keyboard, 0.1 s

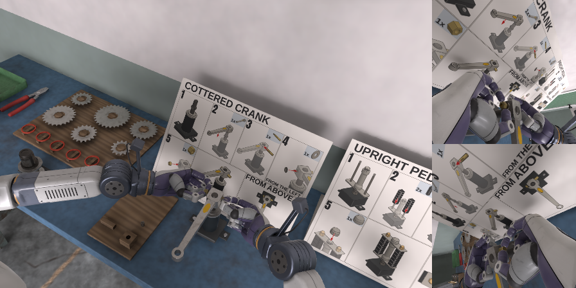R 79 650 478, -88 0 47, 36 64 68, 0, tips 18 35 106, 20 55 108, 6 45 62, -10 43 56, -22 42 51. L 51 648 492, 86 2 -51, -48 -31 -82, 8, tips 17 -30 107, 18 -61 108, 7 -45 63, -10 -43 56, -22 -42 51. Base. Camera 775, 7 70 71, 99 -10 0

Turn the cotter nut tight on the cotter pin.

L> f1 s1 k10 j6 x1 middle 0 1 2 ring 0 -1 0 little -1 1 4
